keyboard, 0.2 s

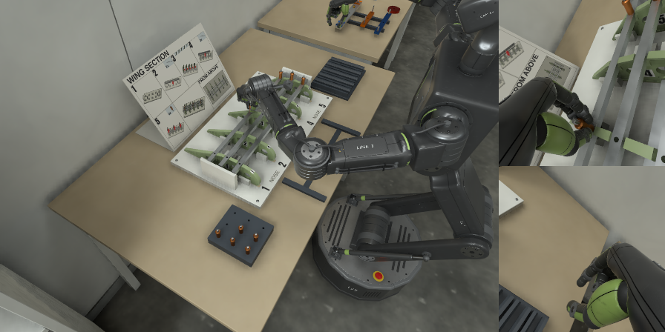R 365 701 1326, 0 100 -1, -90 0 44, 11, tips 15 28 125, 15 65 126, 7 43 74, -10 40 66, -22 39 60. L 11 803 907, -5 100 6, 26 7 -96, 3, tips 13 -39 124, 23 -55 125, 6 -58 124, -10 -43 56, -22 -42 51. Base. Camera 884, 0 78 62, 100 0 0

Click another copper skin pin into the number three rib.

R> x1 L> d1 x3
